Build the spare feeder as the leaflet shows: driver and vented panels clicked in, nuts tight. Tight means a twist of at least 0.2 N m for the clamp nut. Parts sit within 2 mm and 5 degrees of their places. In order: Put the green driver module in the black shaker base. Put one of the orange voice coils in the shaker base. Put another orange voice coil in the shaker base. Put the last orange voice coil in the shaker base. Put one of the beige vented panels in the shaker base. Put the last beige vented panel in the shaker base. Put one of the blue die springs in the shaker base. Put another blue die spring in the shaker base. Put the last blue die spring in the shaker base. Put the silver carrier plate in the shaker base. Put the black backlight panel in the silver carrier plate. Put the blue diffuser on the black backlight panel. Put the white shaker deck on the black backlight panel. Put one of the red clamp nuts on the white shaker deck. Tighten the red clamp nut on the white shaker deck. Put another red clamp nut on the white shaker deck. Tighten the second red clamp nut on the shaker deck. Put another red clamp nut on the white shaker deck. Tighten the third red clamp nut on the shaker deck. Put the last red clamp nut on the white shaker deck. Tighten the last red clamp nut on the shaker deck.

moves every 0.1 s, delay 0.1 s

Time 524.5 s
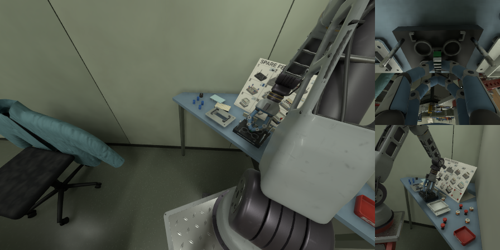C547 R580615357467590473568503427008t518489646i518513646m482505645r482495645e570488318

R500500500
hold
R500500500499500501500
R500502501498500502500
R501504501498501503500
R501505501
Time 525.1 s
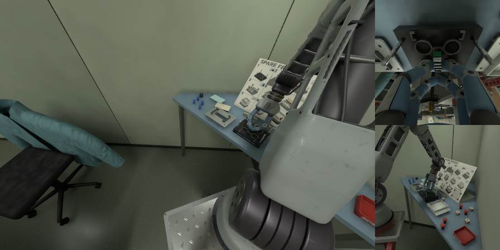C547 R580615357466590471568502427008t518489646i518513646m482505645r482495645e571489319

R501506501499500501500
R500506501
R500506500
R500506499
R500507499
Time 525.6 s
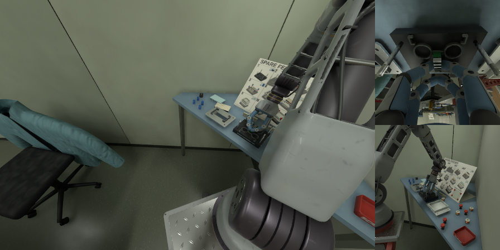C547 R580618358464588470568503427008t518489646i518513646m482505645r482495645e573491322

R500506500
hold
hold
R499500500
R499494500
R499491500
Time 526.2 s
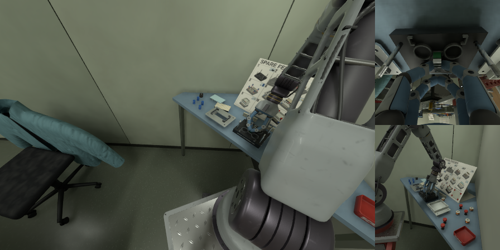C547 R580618358464589470568503427008t518489646i518513646m482505645r482495645e573491322

R500490501
hold
R500498500
hold
hold
R500500500496501505500
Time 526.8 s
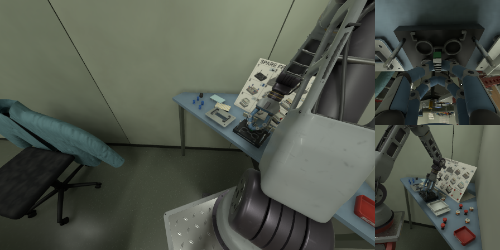C547 R580615358464588470568503427008t518489646i518513646m482505645r482495645e572490320

R500501500493501509500
R501501500495501507500
hold
hold
hold
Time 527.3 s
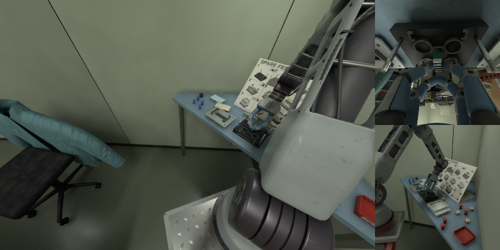C547 R580615358456583465567503425008t518489646i518513646m482505645r482495645e575494323

hold
hold
R499501500
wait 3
R501501500499500499500
R502502500499499499500
R502504500
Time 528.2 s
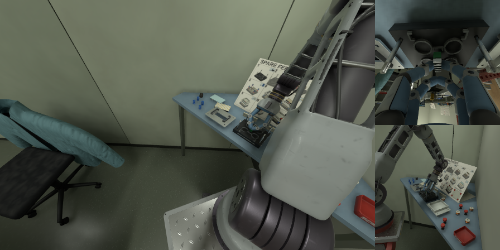C547 R580615357457583464567502425008t518489646i518513646m482505645r482495645e575494324

R502506500
R501506500
R500506500
R500506500
R501508500
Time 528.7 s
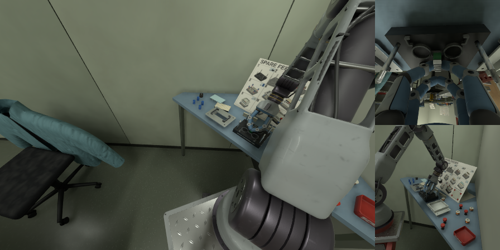C547 R580618357457583464567502426008t518489646i518513646m482505645r482495645e576495325

hold
R500507500499500500500
R500507500
hold
R500506500
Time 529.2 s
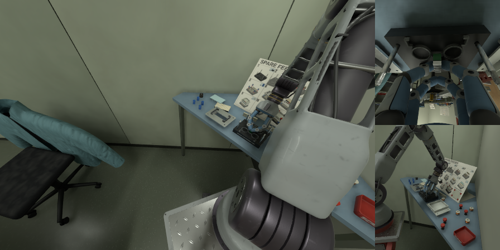C547 R581618358458583464567502426007t518489646i518512645m482505645r482495645e576496326

R500503500
R500501499
R499501499
R499501499
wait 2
R499499499
R499498499
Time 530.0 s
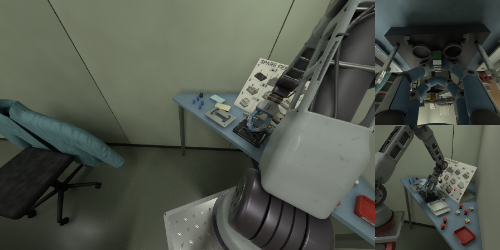C547 R580618357458583463567502426008t518489646i518512645m482505645r482495645e576495325

R499498499
hold
R500499500
Ri500468482
hold
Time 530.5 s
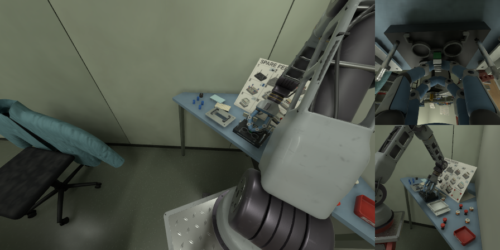C547 R580617357458583463567502426008t518489646i518513646m482505645r482495645e575495325

hold
R500502500
R501504500
R500505500
R500505500
R500505500
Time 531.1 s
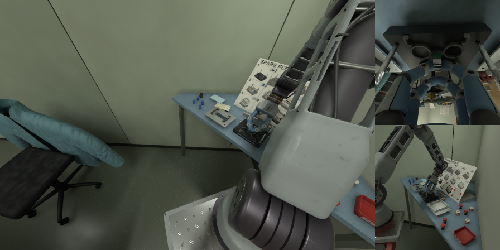C547 R580618357458583463567502426008t518489646i518513646m482505645r482495645e576495325

R500505500
R500505500
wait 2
R500502500t500517492i501475488m500478487r500522487
R500499500t500513494i501481492m500483491r500517491
R500497499t500510496i501485494m500487494r500513494
R500496499t501508496i501488495m500490495r500510495
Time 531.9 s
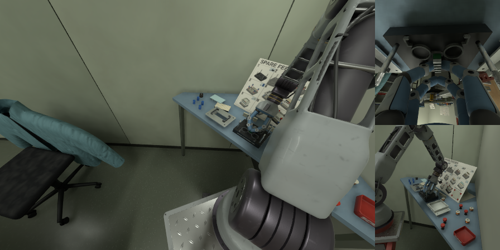C547 R580618357458583463567502426008t518489646i518513646m482505646r482495646e576496325

Rt500507497i501490496m500492496r500508496
Rt500506497i501492497m500493497r500507497
Rt500506498i502493498m500494498r500506498
Rt500505498i502494498m500495498r500505498
R500496500t500504498i501496498m500496498r500504498
R501484500501500499500t500501499i500498499m500499499r500501499
R503471499501501498500t499500500i500500499m500500499r500500499
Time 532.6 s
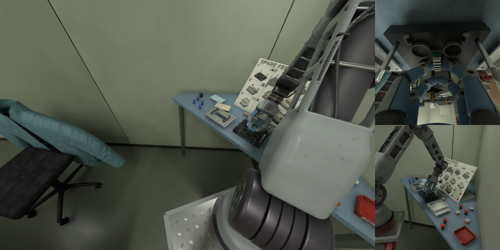C547 R580617357457583463567502426011t519487647i518513646m482506646r482494646e575495325

R510468493502503497500t500499500i500501500m500501500r500499500
R518472488504504496500t500495501i500506501m500508501r500492501
R529478482505505494500t500492500i500509501m500511501r500488501
R539485477505506493500m500510500
R544494472505508492500t500497500i500503500
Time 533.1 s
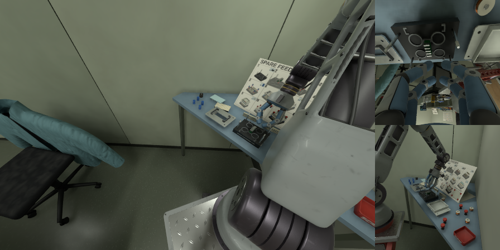C547 R588603353461587470563502423018t518483647i518517646m482513647r482487647e573485312

R545500469506508490500m500503500
R545506467506508489500t500501500i500499500
R545509468506509489500
R546511467505509488500
R547512466505509488500
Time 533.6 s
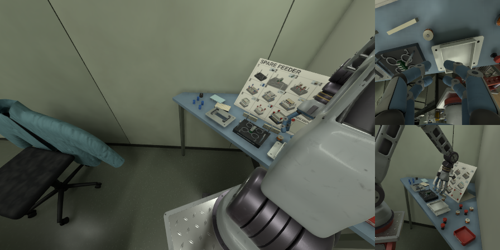C547 R612604338473595486551502414024t518480647i518520647m482519647r482481647e578481298

R547512466505508488500
R545512466504508488500
R543514468503508488500
R541519471503507489500
R530524479502505492500
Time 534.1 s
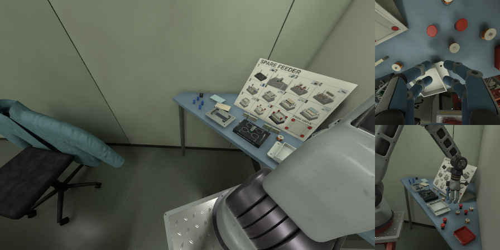C547 R637610321492600497537501407023t518481647i518520647m482519647r482481647e585480289

R519525487501503495500
R509517494500502497500
hold
hold
hold
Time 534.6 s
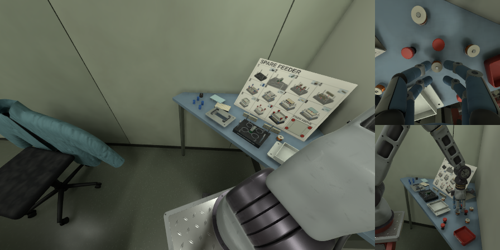C547 R647619314500600500531500405023t518481647i518520647m482519647r482481647e593484288

hold
R500509501t500501500i500498500m500499500r500501500
R500518502t500503499i500496499m500496499r500505498
R500519502t500501500i500499500m500499500r500501500
R500513501
